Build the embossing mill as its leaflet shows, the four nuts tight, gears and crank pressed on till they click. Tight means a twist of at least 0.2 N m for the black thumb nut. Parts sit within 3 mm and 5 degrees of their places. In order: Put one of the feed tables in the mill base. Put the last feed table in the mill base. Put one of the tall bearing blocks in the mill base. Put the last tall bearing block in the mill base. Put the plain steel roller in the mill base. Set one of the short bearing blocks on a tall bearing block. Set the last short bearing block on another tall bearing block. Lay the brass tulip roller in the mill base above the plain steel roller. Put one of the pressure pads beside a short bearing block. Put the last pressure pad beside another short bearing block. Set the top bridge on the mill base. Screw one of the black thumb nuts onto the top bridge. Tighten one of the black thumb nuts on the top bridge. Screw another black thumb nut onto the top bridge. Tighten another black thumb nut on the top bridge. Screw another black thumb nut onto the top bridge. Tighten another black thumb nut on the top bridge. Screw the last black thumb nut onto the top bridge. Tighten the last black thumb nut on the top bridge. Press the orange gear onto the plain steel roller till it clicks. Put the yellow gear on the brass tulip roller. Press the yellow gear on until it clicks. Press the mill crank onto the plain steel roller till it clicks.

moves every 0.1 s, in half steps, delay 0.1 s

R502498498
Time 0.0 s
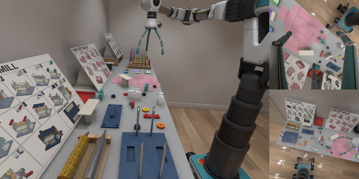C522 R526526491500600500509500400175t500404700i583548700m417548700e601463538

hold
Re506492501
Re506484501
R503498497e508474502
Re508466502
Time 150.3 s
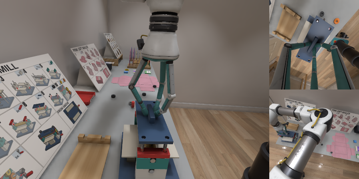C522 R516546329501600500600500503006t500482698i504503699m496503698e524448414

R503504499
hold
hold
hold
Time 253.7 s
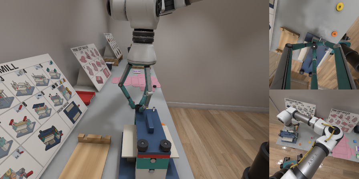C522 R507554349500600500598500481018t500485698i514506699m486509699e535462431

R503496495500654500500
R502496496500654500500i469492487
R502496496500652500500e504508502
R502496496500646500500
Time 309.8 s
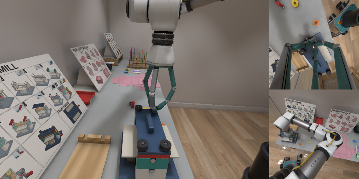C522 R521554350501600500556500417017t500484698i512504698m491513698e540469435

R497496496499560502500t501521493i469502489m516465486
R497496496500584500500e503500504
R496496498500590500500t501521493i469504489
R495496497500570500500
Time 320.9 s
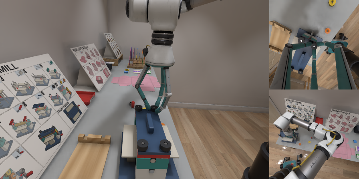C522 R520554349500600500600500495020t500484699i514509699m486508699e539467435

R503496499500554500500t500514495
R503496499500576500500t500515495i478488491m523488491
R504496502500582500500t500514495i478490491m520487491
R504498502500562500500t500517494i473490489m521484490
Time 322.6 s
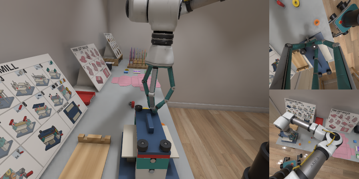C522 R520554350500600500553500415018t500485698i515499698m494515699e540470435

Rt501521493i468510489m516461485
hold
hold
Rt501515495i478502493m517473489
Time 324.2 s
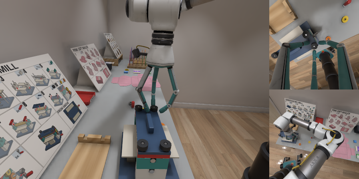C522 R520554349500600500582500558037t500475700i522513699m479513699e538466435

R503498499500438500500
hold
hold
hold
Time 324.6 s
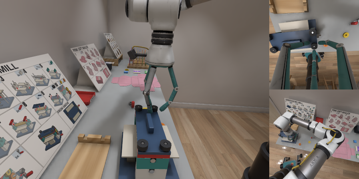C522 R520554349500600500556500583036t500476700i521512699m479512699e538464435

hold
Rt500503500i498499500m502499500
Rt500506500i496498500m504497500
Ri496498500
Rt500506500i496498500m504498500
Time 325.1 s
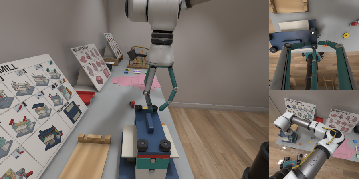C522 R520554350500600500555500583029t500480700i519511699m482511699e538464435

Rt500506500i496498500m504498500
Rt500506500i496498500m504498500
Rt500502499i500499500m501500500
Rt500510496i489493496m511493496
Rt500518493i478487491m522487491
Rt500525490i471483486m529483486
hold
Ri473483487
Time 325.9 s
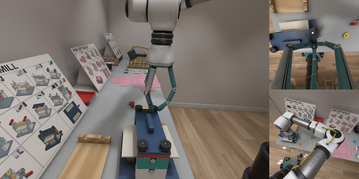C522 R520554349500600500556500583018t500485699i513509699m486509699e538464435

Rt500523491m527483487
R504496500499506502500
R504496500499544502500
R504496500500582500500
R503496499500580500500
Ri471486487m523480488
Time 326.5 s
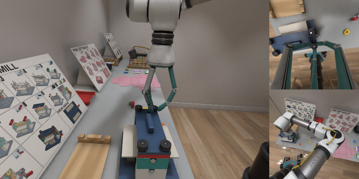C522 R520554349500600499569501572018t500485699i515507699m488510699e538465435

Ri469489487m520477488
Ri468490487m518475489
Ri467491487m517474489
hold
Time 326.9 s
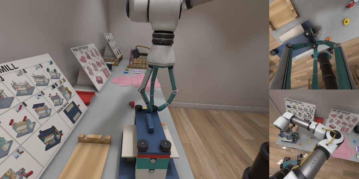C522 R520554349500600499583500555019t500485699i517504699m491512698e539466435

R501496503500508500500i467493487m516473488
R501496503500536500500i466493487m516472488
R501496503500562500500i466494487m515471488e503498504
R502496501502560501500
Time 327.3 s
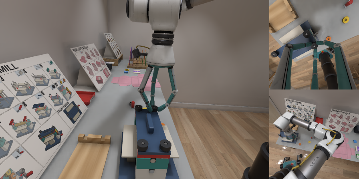C522 R520554349500600499588500548019t500485699i517505699m491512698e539466435

Rt501524491i465495487m515470488
Rt501523491i463496486m519480489
hold
Rt501523491i462498486
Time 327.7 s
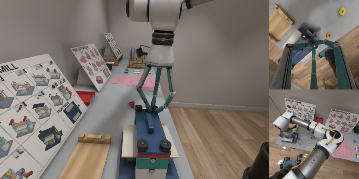C522 R520554349499600500596501529018t500485699i518503699m487506698e538466435

hold
Rt501517494i474493490m517485492
Rt500505499i492499498m508494498
Rt500499500i503500500m502499499
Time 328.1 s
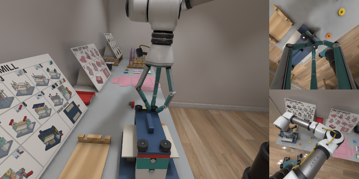C522 R520554350499600500596501528018t500486698i515503699m484507699e538466435

Rt500498500i503502500m501500499
Ri503502500m500500499
Rt500499500i503502501
Rt500495500i505504500m496503500
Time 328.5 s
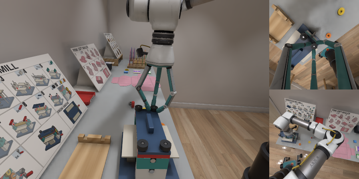C522 R520554350499600500596500527024t500482699i519504699m484508698e538466435

Rt500492500i504506500m494505501
Ri502506500
Rt500497500
R503494499i499502500
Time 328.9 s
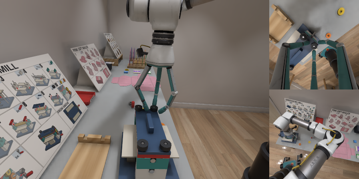C522 R520554350500600500596500527037t500474699i523511699m478512699e538466435

R504476502500502500500
R509458509499508502500
R522456526495524504500i500501500
R538468548493542508500
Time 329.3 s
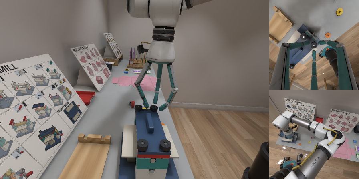C522 R521551350499600500597501525038t500474699i522512699m478512699e539465435

R546490570490560510500
R550514584489570512500
R548546579488566509500
R547576564489554508500
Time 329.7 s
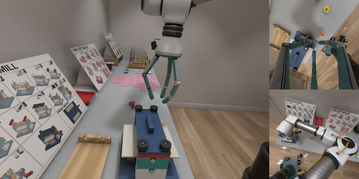C522 R527550361493600496600507494038t500474699i522513699m478512699e548461447

R539602542494534503500
R533614523496518503500
R522606510
R514586503e497524489
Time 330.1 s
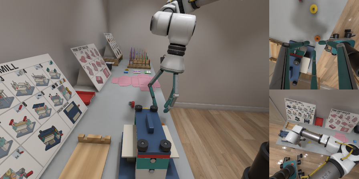C522 R532565368489599494596509475038t500474699i522513699m478512699e555462454

R507554499
hold
hold
R503502499
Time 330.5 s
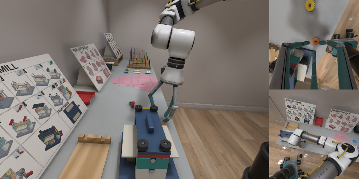C522 R533574368489599494596509474038t500474699i522513699m478512699e555466452

hold
hold
Rt500497500i503501500m497502500
hold
hold
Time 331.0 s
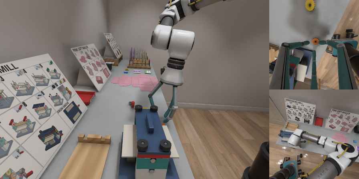C522 R533575368489599494596509474041t500473699i523513699m477513699e554466452

hold
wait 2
R504520502
R504542505
R506556506
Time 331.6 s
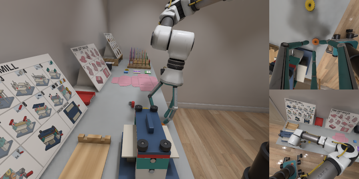C522 R533576368489599494596509474044t500471699i525514699m475514699e554466452

R504552502
R504534502
hold
R503506499
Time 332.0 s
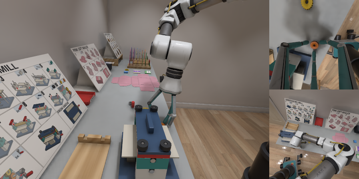C522 R533584369489599494596509474044t500471699i525514699m475514699e554469450

hold
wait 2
Rt500504500i496499500m504498500
hold
Rt500504500i496498500m504498500
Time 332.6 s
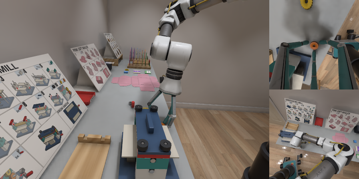C522 R533584369489599494596509474043t500472699i524513699m476514699e554470450

Rt500504500i497498500m504498500
Rt500504500i497498500m504498500
Rt500504500i497498500m504498500
Rt500499500i501500500m500499500
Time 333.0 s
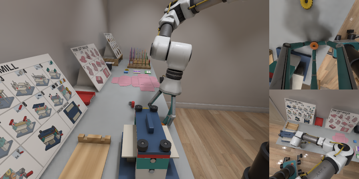C522 R533585369489599494596509474032t500478699i520511699m481511699e554470450

Rt500506498i492495498m509495497
Rt500514495i483490494m518490493
Rt500520493i476487490m524486490
Rt500518494i477487491
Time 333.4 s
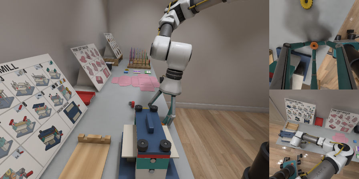C522 R533584369489599494596509474028t500479698i518510699m482510699e554470450

hold
hold
hold
R502474501500502500500
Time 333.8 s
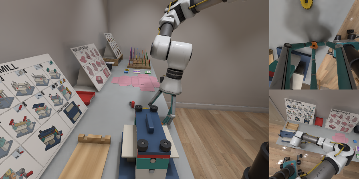C522 R533584369489599493596509474022t500484697i516510698m484506697e554470450

R499448502498506499500
R495432504490516497500
R493436510480526496500
R491456513466540491500
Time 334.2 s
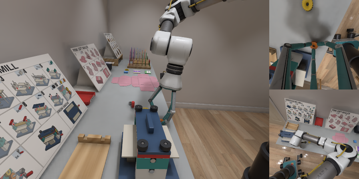C522 R533579369489599493595508471022t500484697i515510698m484506698e556467453

R485474519458550489500
R481488522454556484500
R480494521451556480500
R477496522452556476500
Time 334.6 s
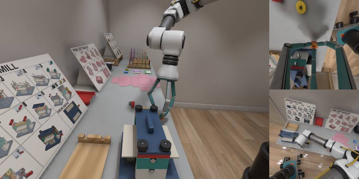C522 R531573370491597476586495449022t500484697i515510698m484506698e564459461

R475496521451556473500
R474498522454554472500
R474500522456550472500
R473502524459548471500
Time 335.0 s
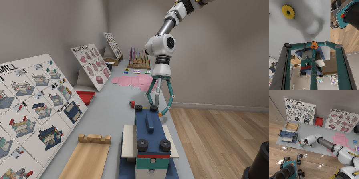C522 R528572372495588453565468431022t500484697i515510698m484506698e571455465

R474502522459546466500
R474502522458546464500
R475502521457546458500
R476502519456544456500
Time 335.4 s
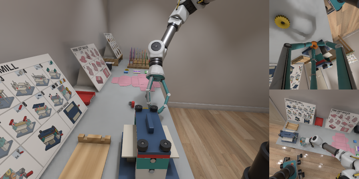C522 R525572375496577436539442428022t500484697i515510698m484506698e574454467

R473500520455542453500
R474500518455538448500
R474500518454536446500
R475500516456532442500
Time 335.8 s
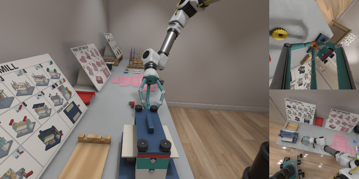C522 R521572377498561420505421439022t500484697i515510698m484506698e573459466

R477502517457528440500
R477502517458524439500
R478504515458520439500
R478502515458516439500
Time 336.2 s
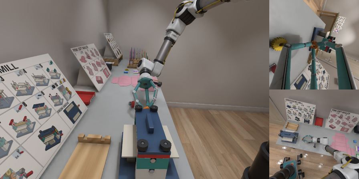C522 R517572379500540408470413462022t500484697i515510698m484506698e570469462

R481502515460512440500
R485504506467508448500
R492508489477504463500
R497508480487502477500t500508498i487491495m514495495
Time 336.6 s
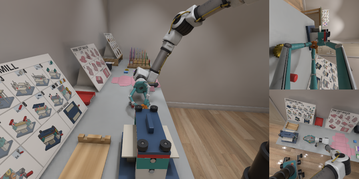C522 R514571381503519402440422483022t500484697i515510698m484506698e566483454

hold
hold
R503500495
hold
